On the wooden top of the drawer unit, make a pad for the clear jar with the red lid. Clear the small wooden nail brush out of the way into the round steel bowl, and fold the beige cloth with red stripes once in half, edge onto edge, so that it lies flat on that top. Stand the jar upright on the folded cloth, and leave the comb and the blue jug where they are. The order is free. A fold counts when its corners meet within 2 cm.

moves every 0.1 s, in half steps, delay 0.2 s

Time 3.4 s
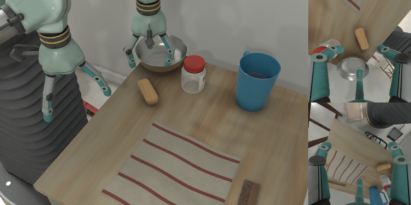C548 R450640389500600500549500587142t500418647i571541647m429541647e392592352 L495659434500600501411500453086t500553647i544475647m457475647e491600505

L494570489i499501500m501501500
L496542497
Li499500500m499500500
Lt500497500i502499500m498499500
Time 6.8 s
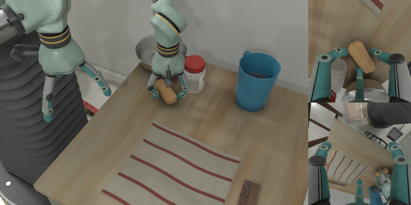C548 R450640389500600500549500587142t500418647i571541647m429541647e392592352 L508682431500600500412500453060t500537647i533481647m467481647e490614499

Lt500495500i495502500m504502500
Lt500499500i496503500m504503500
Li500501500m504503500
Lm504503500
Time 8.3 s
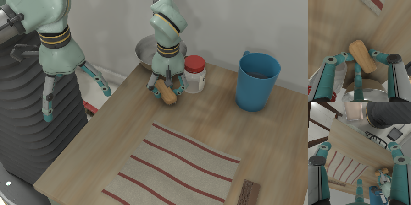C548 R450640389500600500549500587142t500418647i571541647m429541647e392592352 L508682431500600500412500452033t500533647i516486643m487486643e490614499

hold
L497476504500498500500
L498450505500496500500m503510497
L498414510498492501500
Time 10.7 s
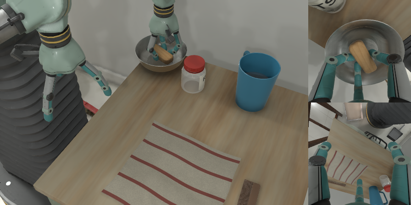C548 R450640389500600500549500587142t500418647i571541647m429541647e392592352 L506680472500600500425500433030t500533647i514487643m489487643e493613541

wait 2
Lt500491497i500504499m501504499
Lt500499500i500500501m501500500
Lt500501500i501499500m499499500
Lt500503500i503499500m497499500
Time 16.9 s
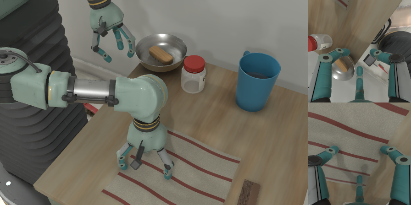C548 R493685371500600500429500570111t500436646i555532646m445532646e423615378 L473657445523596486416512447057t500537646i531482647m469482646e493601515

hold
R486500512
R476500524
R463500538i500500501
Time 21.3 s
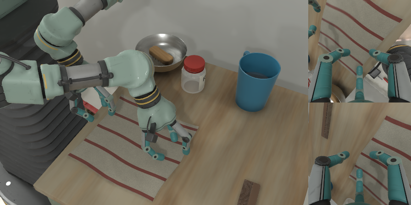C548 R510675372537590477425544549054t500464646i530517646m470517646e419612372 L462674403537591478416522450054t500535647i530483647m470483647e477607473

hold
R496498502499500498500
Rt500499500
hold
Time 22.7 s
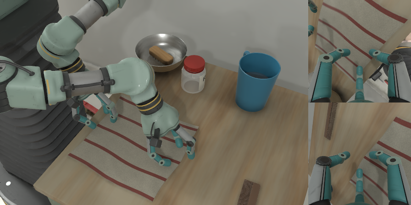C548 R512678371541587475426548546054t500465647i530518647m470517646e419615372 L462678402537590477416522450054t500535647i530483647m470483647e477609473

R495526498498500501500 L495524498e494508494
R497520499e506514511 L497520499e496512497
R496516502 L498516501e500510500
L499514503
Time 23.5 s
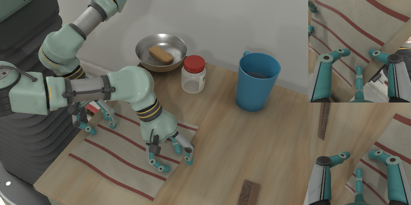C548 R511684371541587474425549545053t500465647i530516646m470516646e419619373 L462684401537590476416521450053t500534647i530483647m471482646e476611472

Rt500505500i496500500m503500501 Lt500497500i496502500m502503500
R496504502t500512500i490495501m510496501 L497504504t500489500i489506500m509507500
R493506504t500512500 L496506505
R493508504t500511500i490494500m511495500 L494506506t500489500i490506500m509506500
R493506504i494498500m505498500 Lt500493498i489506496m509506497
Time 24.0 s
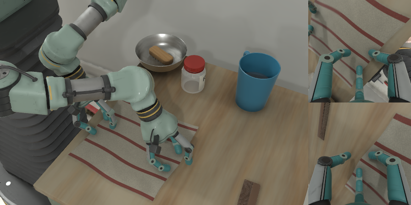C548 R511684371541587474425548546041t500472647i526514647m475513647e419619373 L462684401537590476416521450041t500528646i525486647m476485646e476611472

Rt500502499i496499499m503500499 L497502506t500485494i479512489m519512490
R496502505t500508497i490496496m510496496 L497502506t500480490i474515483m525515484
R494502506t500501500i498501500m501501501 Lt500487494i484510490m516509491
Rt500499501 L496498505t500497500i498502500m502502501
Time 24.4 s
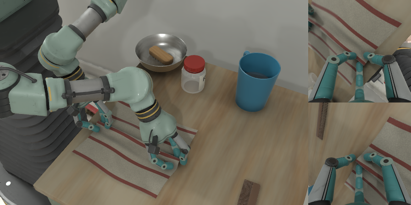C548 R511685371541587474425548546023t500480646i518509646m482509646e419619372 L461685401537590476416521450006t500513643i508495641m491495641e476612472

R495496503i503503503m496504503 L495494503t500503502i504498503m495498504
R496496502i503503503m496504503 Lt500503503i505498504m494497504
Ri503504502 Li505498503m494497503
Ri503504502m496504502 L499496503
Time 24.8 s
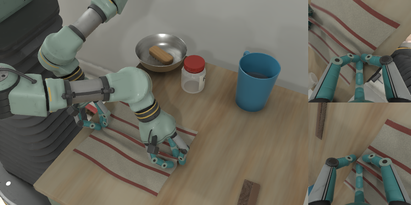C548 R510685372541587474425549546019t500481647i515508646m485508646e418619372 L460685402537590476416521450004t500513643i507495642m492496642e476612471

Ri503504502m496504502 Li501500501m499499501
R497500504i504503502m496505502 Li500500501
Li501499501m499500501
Ri504503501 L499496503t500501501m499500501
Rm496505502 L499492503t500503501i503498501m497498501
Ri504504501 L499486503t500507501i508495501m493496501
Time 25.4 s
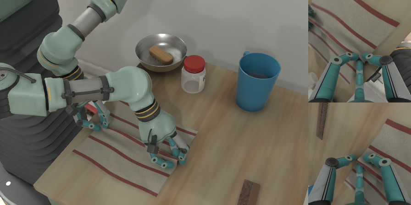C548 R510685372541587474425549545021t500480647i516509647m484509647e418619372 L460685402537590476416521450012t500515645i511494645m488493645e476611471

L504484503t500510500i510494501m491494501
Rm496505502 L506486503t500508500i509495501
L508490503
Rm496505501 L506494503m498499500
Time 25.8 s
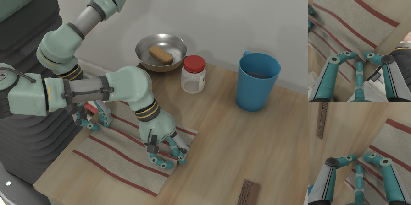C548 R510685371541587474425549546023t500480647i517510647m484509647e418619372 L460683402537590476416521450029t500523646i519489646m481489646e476610472

hold
L501498502
Rm496504502
hold
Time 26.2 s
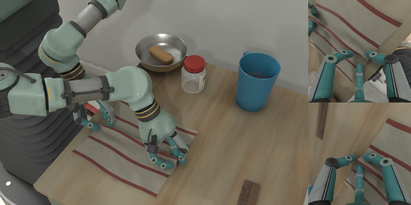C548 R510685371541587474425549546024t500480647i517510647m483510646e418619372 L462683402537590476416521450036t500526646i522487647m478487646e477610472

Ri502502501
hold
Rm497504502 L501502502
L502508499
Ri501502501 L502512499
L500512500
hold
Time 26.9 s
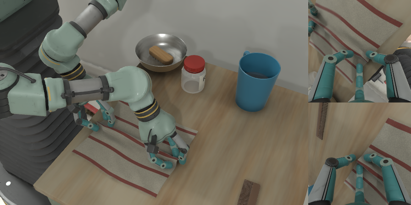C548 R510685371541587474425549546024t500480647i518510647m483510646e418619372 L462683402537590476416521450036t500526646i522487647m478487646e477610472

hold
Lt500501501m499500501
Rm498504502
Lm498500501
Lm506504501
Ri500501501 Lt500494500
Rm498504502 Lt500492502m506505500
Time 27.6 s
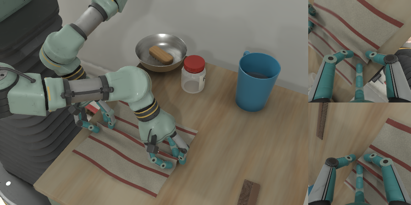C548 R510684372541587474425549546024t500480647i518510647m483510647e418619372 L462684402537590476416521450035t500525646i522487647m479487646e477611472

Lm508506499
L502502504t500496502m509506498
Lm509505497
Ri500501500 Lm509505496
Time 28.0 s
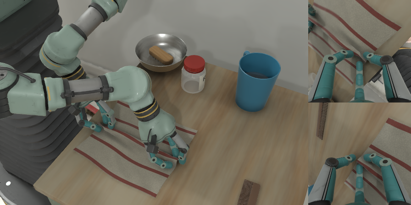C548 R510684372541587474425549546023t500480647i517510647m483510647e418619372 L462685401537590476416521450024t500518647i522487647m485492647e477611472

Rm498504501
Lt500501500
hold
Ri500501500
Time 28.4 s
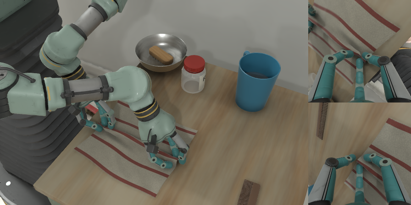C548 R510684372541587474425549546023t500480647i517510647m483510647e418619372 L462684401537590476416521450015t500515648i522487647m496498643e477611472

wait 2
L500498504
L500496504
Rm499504501
Ri499501500 Lt500498500
Lt500497500
hold
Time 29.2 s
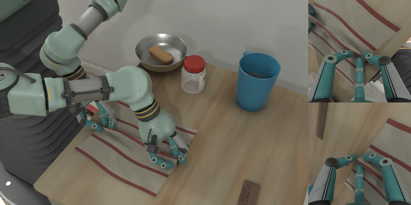C548 R510685372541587474425548546023t500480647i517510647m483510647e418619372 L462684402537590476416521450014t500516648i522487647m497498643e477611472

hold
Rm498504501 Lt500487495
Lt500488495
Ri500501499
hold
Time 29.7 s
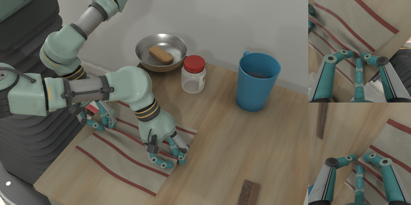C548 R510685372541587474425549546023t500480647i517510647m483510646e418619372 L462684402537590476416521450012t500510647i522487647m497495643e477611472

hold
Ri500500501
hold
hold
Ri501500500m498504502
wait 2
Ri495497500m499501500
Ri493496500m506497501
Ri492496499m507496500
Ri491495497
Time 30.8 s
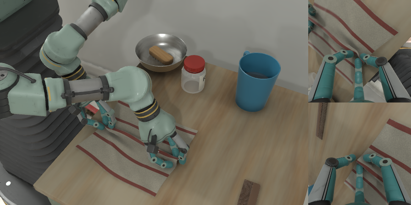C548 R510685372541587474425548546021t500480647i515509646m483509646e418619372 L462684402537590476416521450012t500510647i522487647m498495643e477611472

Ri491495496m504498499
hold
hold
hold
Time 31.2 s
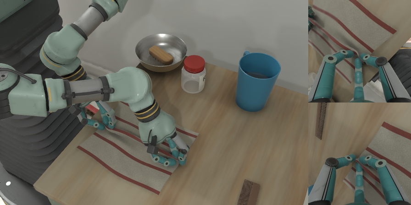C548 R510685372541588474425548546009t500480647i505503644m489504646e418619372 L462684402537590476416521450012t500510647i522487647m498494643e477611472

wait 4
L502502504t500502499i492504500m490499503
L503504505t500517499i499500500m477492504
L504504507t500526498i507496500m466487503
Lt500524500i511494500m476488501
L501502506t500519500
L501502506t500513501m489494501
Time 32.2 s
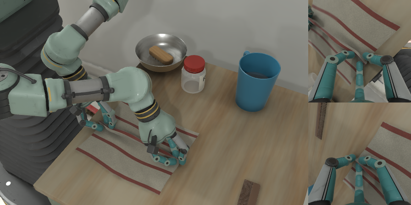C548 R510685372541588474425548546009t500480647i505502644m489504646e418619372 L463685402537590476416521450029t500522645i521488647m482489646e477611473

Lm490496502
Lt500502502i495503499m499500501
Lt500493500i487507496m509506499
L500504504t500485497i479512491m518512494
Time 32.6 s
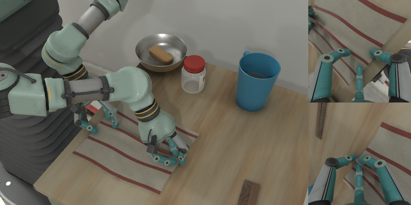C548 R510685372541588474425548546009t500480647i505502644m489505646e418619372 L463684402537590476416521450054t500536645i529483647m471482645e477611473

L502502504t500482495i479512489m522513491
Lt500489497i489507495m513508495
Lt500510504i518490507m486492506
L499494503i522487509m480489508
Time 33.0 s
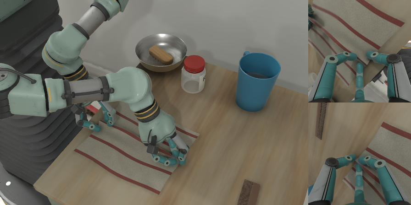C548 R510685372541588474425548546009t500480647i505502644m489504646e418619372 L463685402537590476416521450013t500521642i508495638m489493639e477611473

Lt500512504
L499496503t500507502
L499498503t500505502m495497501
Lt500505501m495498501
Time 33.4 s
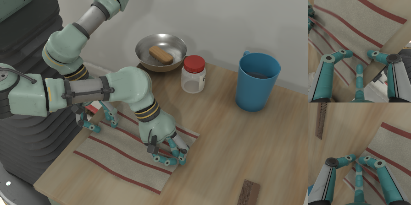C548 R510685372541588474425548546009t500480647i505502644m489504646e418619372 L464684402537590476416521450046t500531646i527484646m474485646e477611473

Lt500505501
Lt500505501m496498501
Lt500505501m496498501
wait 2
L499494503m496499501
L499488503
L506488506m496499501
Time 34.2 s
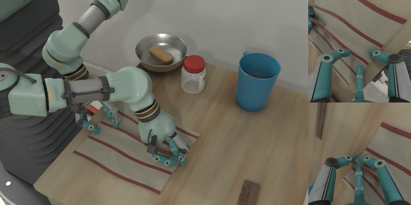C548 R510685372541588474425548546009t500480647i505502644m489504646e418619372 L464684402537590476416521450052t500534646i529483646m471483646e477611473

L509492509t500499500m499500500
L509502509t500497499m502501499
L504506507
L500508504
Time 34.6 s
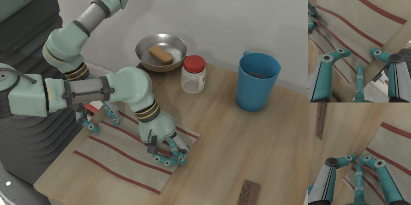C548 R510685372541588474425548546009t500480647i505502644m489504646e418619372 L464683403537590476416521450056t500537647i529483646m468482647e478610474

L499506503t500499500
L499504503m501500500
hold
Lm500501501
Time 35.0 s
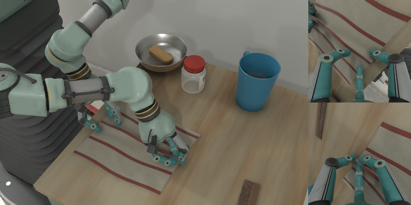C548 R510685372541588474425548546009t500480647i505502644m489504646e418619372 L465684403537590476416521450052t500534646i529483646m470483646e478610475

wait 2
L497504504498500501500t500492500i493504500m506504500
L496506505t500489500i490506500m510506500
L494506506t500489500i490506500m510506500
Lt500496499i495503498m505504498
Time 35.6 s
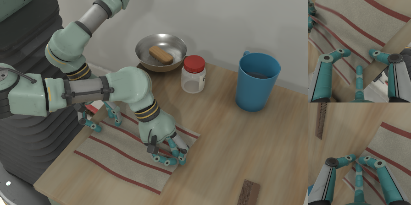C548 R510685372541588474425548546009t500480647i505502644m489504646e418619372 L465684403537590476416520450045t500530646i526485646m475484646e479611475

L496502505498500501500t500488495i484509492m515510492
L496502505t500480491i476514486m523515486
L496500505t500483493i480512489m519512489
L496500505t500496499i495503499m504503499
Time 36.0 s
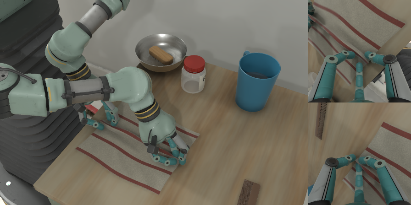C548 R510685372541588474425548546009t500480647i505502644m489504646e418619372 L464685404536590475416520449023t500521645i516490644m484490644e479611475

Lt500503503i504498504m496498504
L497498504t500504503i505497504m495497504
Li505497504m495497504
Lt500502502
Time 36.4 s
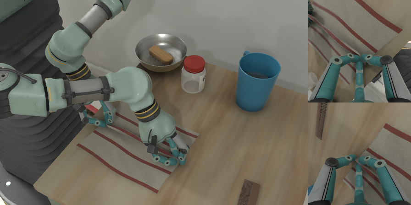C548 R510685372541588474425548546009t500480647i505502644m489504646e418619372 L464686404536590475416519449004t500513643i507496642m493496641e479612475

Lt500501501
Lt500500501
hold
Lt500501501i501499501m499500501
L498500501t500506501i505497501m495497501
L500500500t500514502i513493502m488493502
L499500498t500517502i517491502m483490502
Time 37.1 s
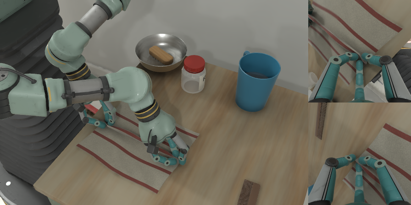C548 R510685372541588474425548546009t500480647i505502644m489504646e418619372 L464685404536590475416519449011t500514645i511493645m489493645e479612475

L499500498t500518502i514492501m484491502
L498500496t500517501m485492501
L498502496502500499500t500515501m486494501
L498502496t500512502m487495502
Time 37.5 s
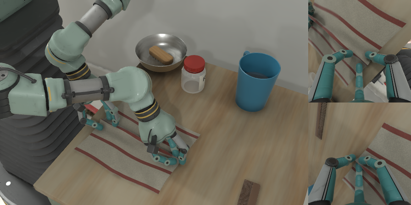C548 R510685372541588474425548546009t500480647i505502644m489504646e418619372 L464685404536590474416519449038t500526645i526485647m479486645e479612475

L498502496t500509502m489496502
L499502498502500499500t500506501i498501499m493499501
L499500498t500498500i493504498m503504500
L499500498502500499500t500491499i487507496m510508498
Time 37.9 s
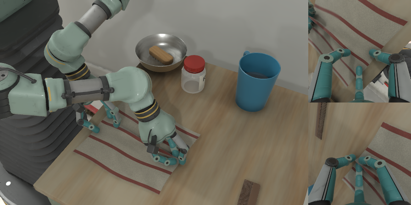C548 R510685372541588474425548546009t500480647i505502644m489504646e418619372 L464684402536590475416520449053t500535646i529483647m471482645e478611474

L498500496t500486497i483510494m517511495
L499498498t500488497
Lt500494499i494503499m507504499
Lt500510503i516491505m486492505
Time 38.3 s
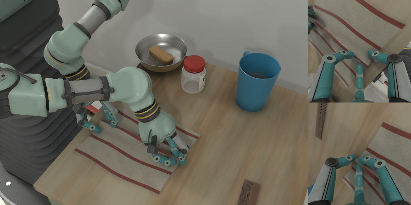C548 R510685372541588474425548546009t500480647i505502644m489504646e418619372 L464684402536590476416520450033t500528645i518489643m479488644e478611474

hold
hold
Lt500504501
Lt500503501m496498501
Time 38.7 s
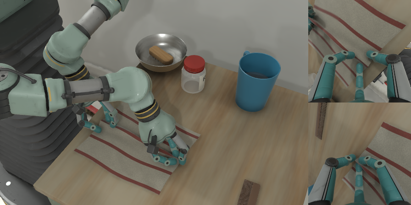C548 R510685372541588474425548546009t500480647i505502644m489504646e418619372 L464684402536590476416520449040t500530646i523487645m476486646e477611473

Lm496498501
L499498503t500503501m495498501
L499492503
L500488504t500503501m495498501
L507488510i501499500
L514492518t500500499m499500500
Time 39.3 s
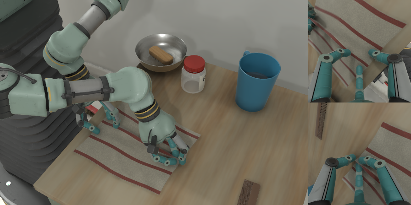C548 R510685372541588474425548546009t500480647i505502644m489504646e418619372 L464684402536590476416520450051t500534647i529483646m471483646e477611473

L517498518t500499499m501501499
L513504516m502501499
L507508510
L501510506m501500500
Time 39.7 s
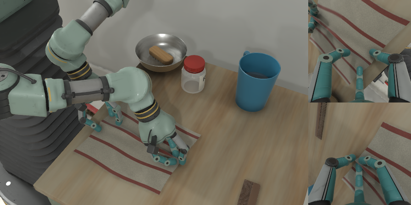C548 R510685372541588474425548546009t500480647i505502644m489504646e418619372 L466683404537590476416520449054t500535646i530483646m469482647e479610476

L499506503
hold
hold
L497504504t500497501i497502501m502502501
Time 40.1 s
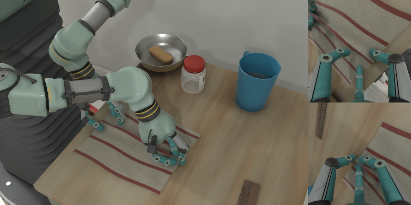C548 R510685372541588474425548546009t500480647i505502644m489504646e418619372 L467684404537590476416520449053t500534646i530483646m471482646e480610476

L496506505t500489501i490506501m509506501
L494506506498500501500t500489500i490506500
L497506506t500494500i495503499m504504500
L497504506t500491496i487507494m511508495
